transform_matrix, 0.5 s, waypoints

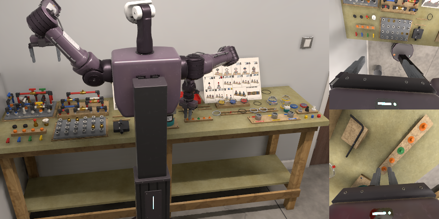R 424 -296 34, 0 0 -100, -71 -70 0, 20. L 314 466 497, 0 0 -100, 0 -100 0, 110. Base. Camera -1292 133 1064, 86 -14 -49, -16 -99 0
right matrix: 0.702 -0.712 -0.003 0.424 -0.712 -0.702 0.002 -0.296 -0.003 0.001 -1.000 0.034; gripper: 0.020
left matrix: 1.000 0.000 -0.002 0.314 0.000 -1.000 -0.001 0.466 -0.002 0.001 -1.000 0.497; gripper: 0.110
base: 0.000 0.000 0.000

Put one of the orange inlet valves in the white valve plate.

right matrix: 0.708 -0.706 -0.004 0.424 -0.706 -0.708 0.001 -0.295 -0.003 0.002 -1.000 0.031; gripper: 0.000
